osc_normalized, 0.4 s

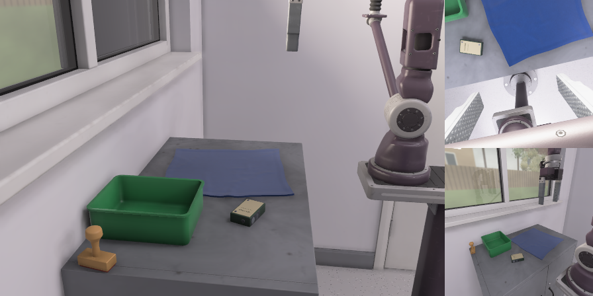R 357 -67 358, 2 0 -100, 0 -100 0, 102. Camera 376 897 455, 13 -93 -34, -99 -14 0

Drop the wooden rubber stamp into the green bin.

[0.322, 0.396, -0.268, 0.009, -0.112, -0.002, -0.67]
